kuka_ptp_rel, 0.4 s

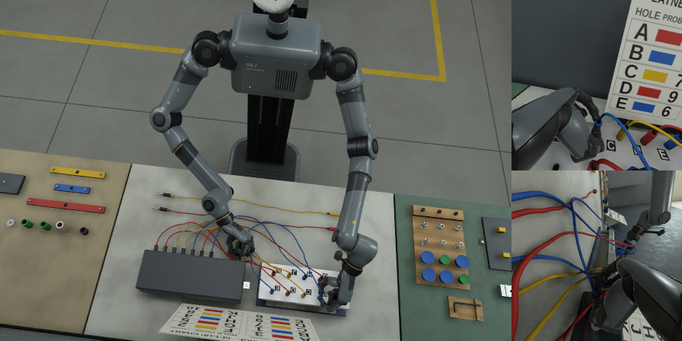R joints 32 37 -60 87 10 -14 -14, 652 -36 39, 76 1 -65, 12 98 16, 1, tips 16 33 107, 25 56 109, 6 45 63, -14 43 57. L joints 37 31 -18 65 51 -46 47, 765 241 107, 20 -67 -71, -92 -38 10, 2, tips 17 -33 107, 25 -57 109, 6 -45 63, -14 -43 57. Torso joints 730. Base. Camera 965 23 1394, -44 -3 -90, -12 99 3

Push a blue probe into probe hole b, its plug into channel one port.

R: PTP_REL {A1 1.58, A2 -0.43, A3 -0.86, A4 -2.00, A5 1.28, A6 0.87, A7 -0.09}
R: GRIP(0.0)
L: PTP_REL {A1 0.54, A2 -0.63, A3 -0.23, A4 -2.12, A5 0.64, A6 1.03, A7 -1.30}
L: GRIP(0.0)
